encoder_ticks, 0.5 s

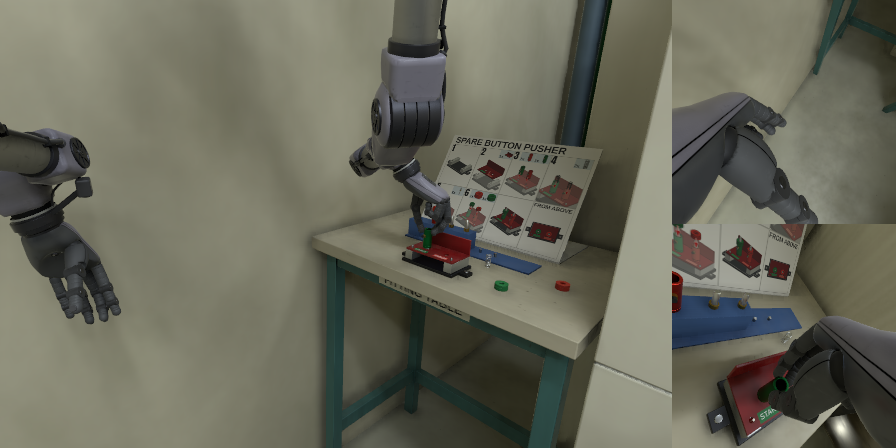R joints 10 4 64 -31 -87 114, 410 -409 945, 1 1 -100, -33 -94 -1, 13, tips 15 32 124, 22 61 125, 5 60 125, -12 43 56, -28 40 51. L joints -39 6 114 21 -70 8, 129 230 934, -52 -32 -79, -84 1 54, 96, tips 15 12 123, 26 -105 124, 5 -106 125, -16 -106 122, -40 -102 103. Torso joints 730. Base. Camera -488 -38 1253, 94 -15 -30, -16 -99 1
2164,2089,2777,1695,1058,3340,13,15,32,124,22,61,125,5,60,125,-12,43,56,-28,40,51,1609,2114,3344,2285,1253,2136,96,15,12,123,26,-105,124,5,-106,125,-16,-106,122,-40,-102,103,730,0,0,2048

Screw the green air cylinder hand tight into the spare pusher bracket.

2410,2150,2444,2037,876,3936,14,16,32,124,22,62,125,5,61,125,-12,42,56,-27,40,51,1608,2116,3345,2286,1253,2137,96,15,12,123,26,-105,124,5,-106,125,-16,-106,122,-40,-102,103,730,0,0,2048
